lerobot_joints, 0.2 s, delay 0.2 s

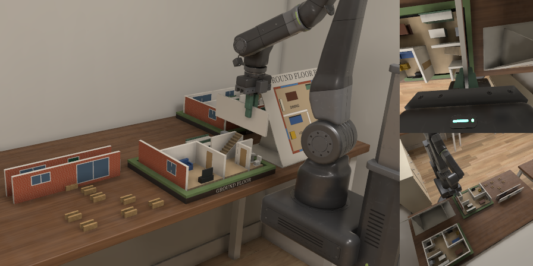R joints -11 7 113 0 59 12, 359 -6 976, 1 1 -100, -2 -100 -1, 8. Torso joints 410. Base. Camera -667 1121 1460, 70 -63 -35, -65 -76 6
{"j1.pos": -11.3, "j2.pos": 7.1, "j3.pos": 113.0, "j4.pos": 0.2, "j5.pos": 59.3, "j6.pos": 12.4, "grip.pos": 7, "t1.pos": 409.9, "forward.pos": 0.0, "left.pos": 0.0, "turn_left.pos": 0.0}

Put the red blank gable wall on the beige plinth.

{"j1.pos": -10.0, "j2.pos": 15.3, "j3.pos": 118.8, "j4.pos": -0.2, "j5.pos": 45.3, "j6.pos": 10.9, "grip.pos": 0, "t1.pos": 409.9, "forward.pos": 0.1, "left.pos": 0.1, "turn_left.pos": 0.0}
